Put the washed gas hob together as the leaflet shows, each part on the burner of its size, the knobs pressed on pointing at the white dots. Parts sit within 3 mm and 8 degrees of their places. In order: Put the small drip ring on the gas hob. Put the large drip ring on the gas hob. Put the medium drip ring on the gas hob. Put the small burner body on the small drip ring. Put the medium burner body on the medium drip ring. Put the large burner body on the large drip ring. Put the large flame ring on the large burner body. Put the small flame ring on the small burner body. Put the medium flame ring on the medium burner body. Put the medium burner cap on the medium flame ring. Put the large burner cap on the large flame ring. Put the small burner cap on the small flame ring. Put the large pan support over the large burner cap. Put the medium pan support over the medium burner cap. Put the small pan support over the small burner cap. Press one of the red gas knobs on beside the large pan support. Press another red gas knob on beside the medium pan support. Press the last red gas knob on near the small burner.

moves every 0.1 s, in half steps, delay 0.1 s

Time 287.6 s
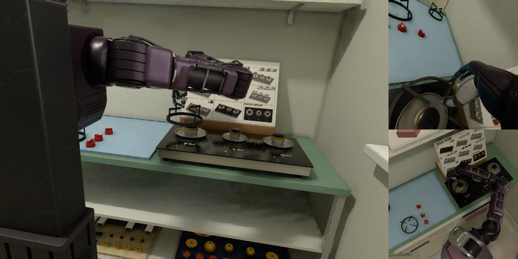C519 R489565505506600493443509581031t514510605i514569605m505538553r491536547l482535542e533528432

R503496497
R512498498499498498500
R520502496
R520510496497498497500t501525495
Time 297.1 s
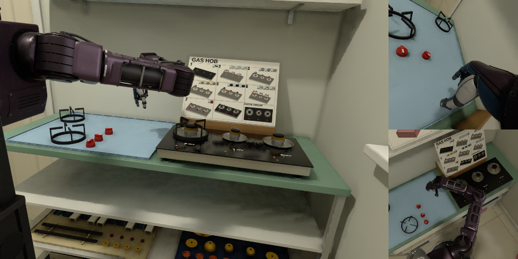C519 R446570511513599495441512580034t513506605i513570606m505536562r492534555l482533550e491531440

R384506491500500503500
R382504491500500503500e458500553
R380506489500500503500e455490555
R379508488498500504500i500501500e449482557
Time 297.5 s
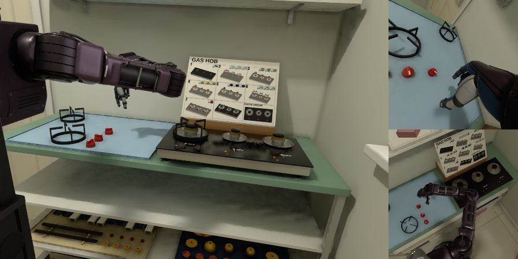C519 R425571510512599495441511580038t513505605i513574606m505536563r491534556l482533551e484533449

R381510486e442486558
R381510486500500503500
R383514487500500503500e429498553
R385518488e425494551
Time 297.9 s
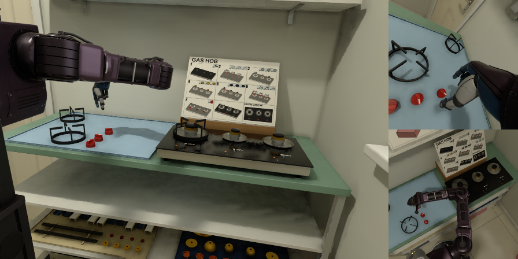C519 R403573508510599494441511580039t513504605i513574606m505536563r491534556l482533551e473530460

R390522492500500503500
R396528492500500503500
R408532492
R422534494500500503500
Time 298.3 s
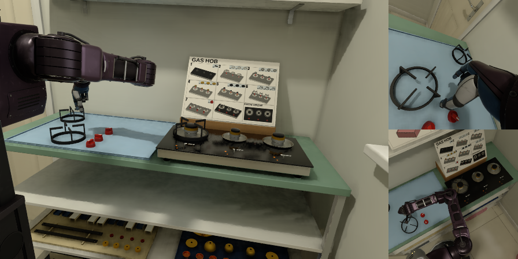C519 R382577507508599493440510580039t513504605i513574606m505536563r491534556l482533551e458531469

R444538494
R461540496
R479536496
R490526498e492510499
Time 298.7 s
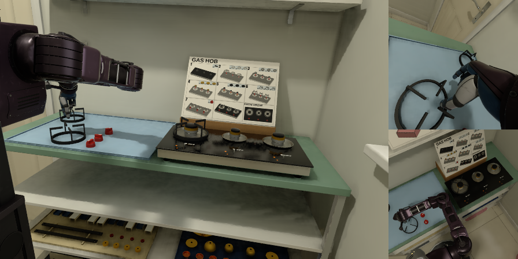C519 R370585506507599493440510580039t513504605i513574606m505536563r491534556l482533551e448537472

R499514498
hold
hold
hold
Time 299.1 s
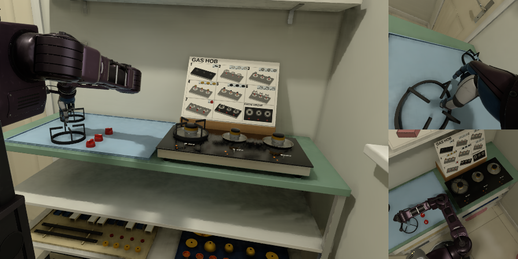C519 R369588506507600493440510580039t513504605i513574606m505536563r491534556l482533551e447538471

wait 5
R497504497
R497508497
R496514495
R497516497
